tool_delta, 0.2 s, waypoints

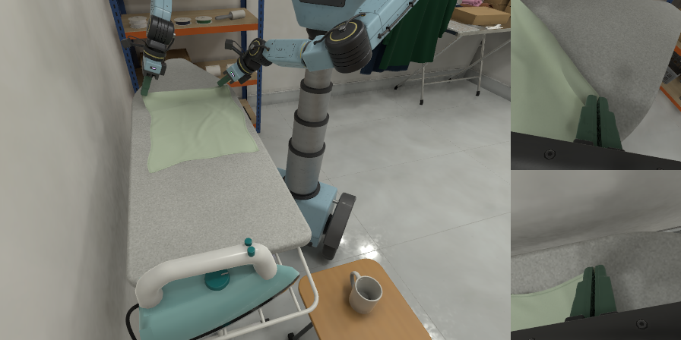R -372 450 925, -40 90 -13, -31 0 95, 2. L -116 452 1010, -68 64 35, 45 -1 90, 1. Camera 1379, 1 65 76, 100 -1 0

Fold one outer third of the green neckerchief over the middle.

R500500500500500499501 L500500501500501500499
